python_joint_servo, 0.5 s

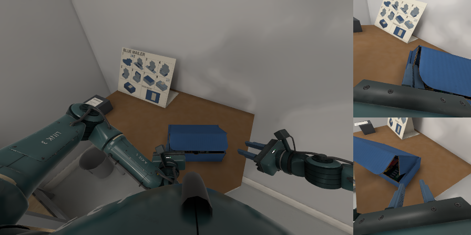R joints 104 78 -144 129 -6 -17 70, 406 -225 130, 63 50 -60, 70 -70 15, 38. L joints 70 15 -126 118 -6 -112 127, 410 67 107, 94 11 -33, 12 -99 3, 2. Torso joints 495. Base. Camera 109 9 575, 70 7 -71, 10 -99 0
right.servo_j([1.809, 1.356, -2.517, 2.256, -0.110, -0.289, 1.223])
right.gripper.move(0.038)
left.servo_j([1.214, 0.256, -2.193, 2.063, -0.110, -1.949, 2.214])
left.gripper.move(0.002)
torso.move(0.495)
base.move(0.000, 0.000, 0.000)

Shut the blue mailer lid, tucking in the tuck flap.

right.servo_j([2.033, 1.237, -2.561, 2.248, 0.889, -0.401, 0.358])
right.gripper.move(0.069)
left.servo_j([1.215, 0.253, -2.197, 2.057, -0.113, -1.953, 2.209])
left.gripper.move(0.000)
torso.move(0.494)
